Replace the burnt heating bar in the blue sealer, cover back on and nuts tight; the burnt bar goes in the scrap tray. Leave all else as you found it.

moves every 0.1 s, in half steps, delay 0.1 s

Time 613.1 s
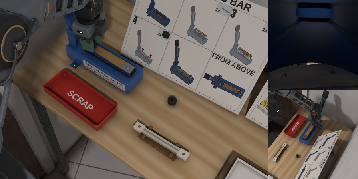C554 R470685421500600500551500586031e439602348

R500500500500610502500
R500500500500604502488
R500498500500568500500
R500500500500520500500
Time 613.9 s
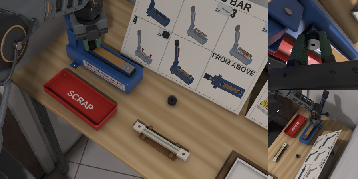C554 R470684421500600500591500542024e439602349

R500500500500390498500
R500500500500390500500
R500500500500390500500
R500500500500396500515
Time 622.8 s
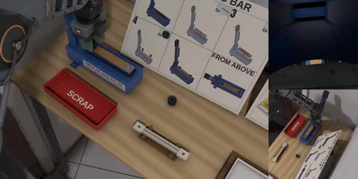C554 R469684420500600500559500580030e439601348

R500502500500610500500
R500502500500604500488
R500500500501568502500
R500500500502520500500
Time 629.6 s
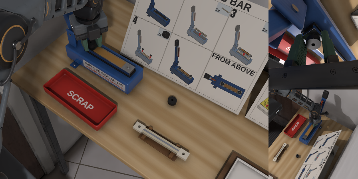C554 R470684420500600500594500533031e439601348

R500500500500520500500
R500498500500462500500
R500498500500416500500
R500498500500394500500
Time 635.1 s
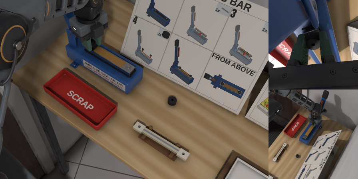C554 R470684421500600500568500574024e439601348

R500500500500388500500
R499500498500398498500
R499500498500436500500
R499500498500474500500
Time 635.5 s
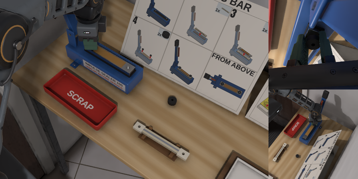C554 R470684421500600500496500600024e439601348

hold
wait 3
R500500500500500500500
hold
hold
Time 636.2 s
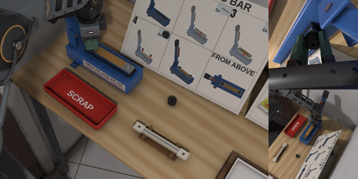C554 R470684421500600500483500599024e439602348

hold
R499500498500500500515
R499500498500506500507
R499500498500542500500
R499500498500584502500
R500500500500606502500
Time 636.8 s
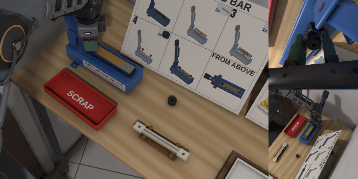C554 R469684420500600500504500600031e439601348

R502500500500610500500
R500500500500610500500
R500500500500610500500
R500500500500610500500
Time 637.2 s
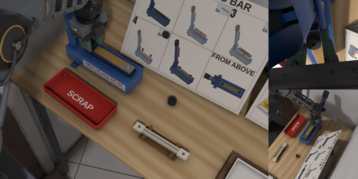C554 R469684420500600500574500567031e439601348

R500500500500604500488
R500500500500568500500
R500500500500520500500
R500500500500462500500
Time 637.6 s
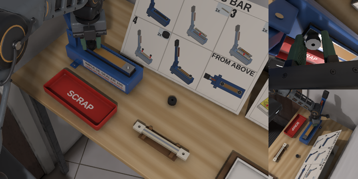C554 R470684420500600500599500513028e439601348

R500500500500416500500
R500498500500394500500
R500498500500390500494
R500498500500390500500
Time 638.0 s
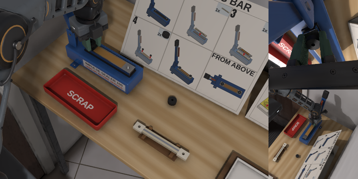C554 R470684421500600500575500567024e439601348

R500498500500390500500
R500498500500390500500
R499498498500396500515
R499498498500432500507
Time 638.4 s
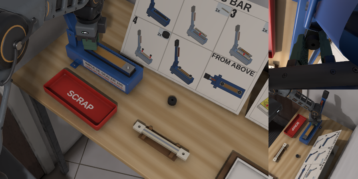C554 R470684421500600500504500600024e439602348

R499498498500478500500
R500500500500538500500
R500502500500584500500
R500500500500606500500
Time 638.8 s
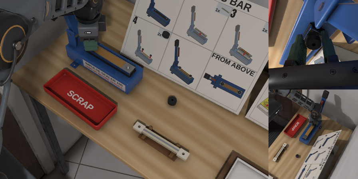C554 R470684421500600500504500600031e439601348

R500498500500610500500
R500500500500610500500
R500502500500610500500
R500500500500610502500
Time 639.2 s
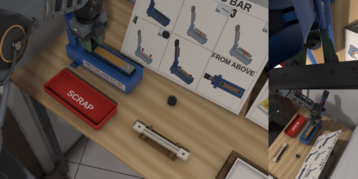C554 R469684420500600500574500567031e439601348

R500500500500604502488
R500500500500568500500
R500500500500522500500
R500500500500462500500
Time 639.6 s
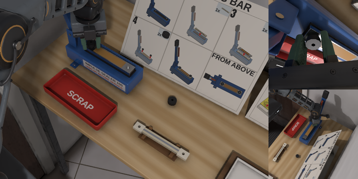C554 R469684421500600500599500513025e439601348

R500500500500416500500
R500500500500392500500
R500500500500388500500
R500500500500390500500
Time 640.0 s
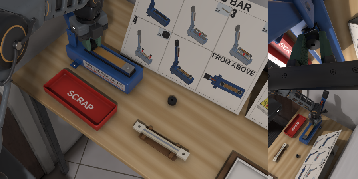C554 R470684421500600500574500567024e439602348

R500500498500392498500
R500500498500390498500
R500500498500396500500
R499500498500434500500
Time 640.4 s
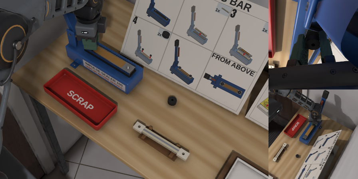C554 R470684421500600500504500600024e439601348

hold
R499500498500496500500
hold
hold
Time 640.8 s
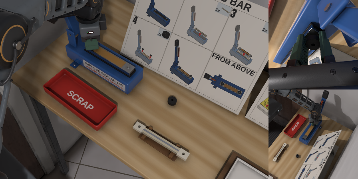C554 R470684421500600500484500599024e439601348

R500500500500500500500
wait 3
R500500498500500500515
R499500498500506500507
R499500498500542500500
R499500498500584500500
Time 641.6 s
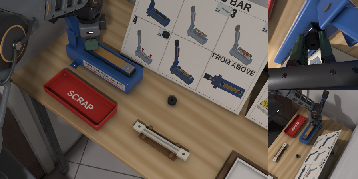C554 R470684420500600500488500599029e439601348

R500498500500606500500
R502500500500610502500
R502500500500610502500
R500500500500610500500
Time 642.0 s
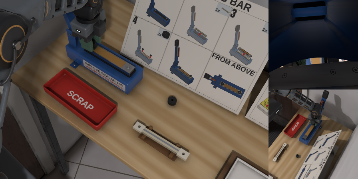C554 R470684420500600500560500580031e439601348

R500498500500610500500
R500500500502602500488
R500500500500566500500
R500500500500522500500
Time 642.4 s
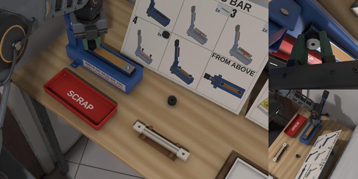C554 R470684420500600500598500518024e439601348

R500500500500462500500
R500500500500416500494
R500500500500394500500
R500500500500390500500
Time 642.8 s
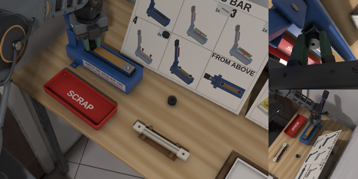C554 R470684420500600500586500551024e439601348

R500500500500390498500
R500500500500390498500
R498500500500390500500
R498500500500396500515
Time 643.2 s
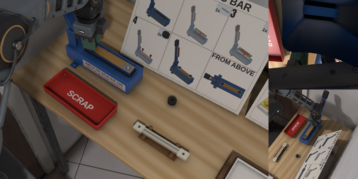C554 R470684421500600500524500597024e439601348

R499500498500432500507
R499500498500478500500
R500500500500538500500
R500500500500584500500
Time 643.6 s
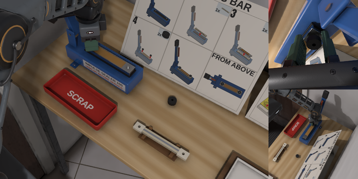C554 R470684420500600500488500599031e439601348

R500500500500606500500
R500500500500610500500
R500500500500612500500
R500500500500610500500
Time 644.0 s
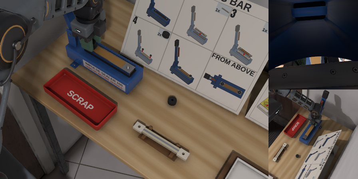C554 R470684420500600500559500580031e439601348

R500498500500610500500
R500500500500604502488
R500500500500568502500
R500500500500520500500
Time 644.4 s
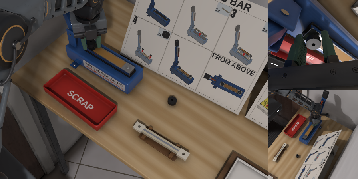C554 R469684420500600500598500518031e439601348

R500500500500462498500
R500500500500416500500
R500500500500394500500
R500500500500390500494
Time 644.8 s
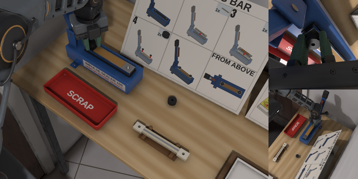C554 R470684420500600500586500550024e439601348

R500500500500388498500
R500500500500390498500
R500500500500390500500
R499500498500398500500
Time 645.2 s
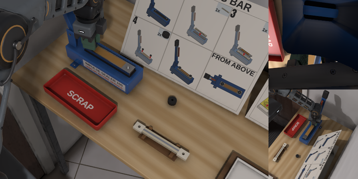C554 R470684421500600500524500597024e439601348

R499500498500434500500
R499500498500474500500
hold
hold
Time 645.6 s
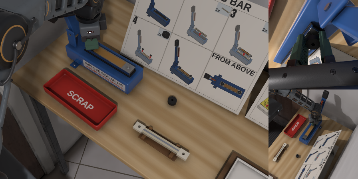C554 R470684421500600500484500599024e439601348

R500500500500500500500
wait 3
R499500498500500500515
R499500498500506500507
R499500498500542500500
R500500500500584500500
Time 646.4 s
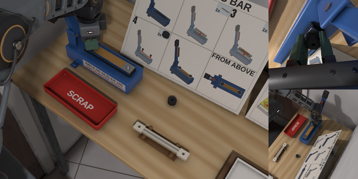C554 R470684420500600500485500599030e439601348

R500500500500606500500
R500500500500610500500
R500500500500610500500
R500500500502610500500
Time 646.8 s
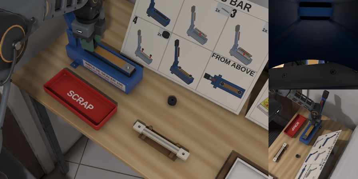C554 R469684420500600500551500586031e439601348

R500500500502610500500
R500500500500602502488
R502500500500566502500
R502500500500522500500
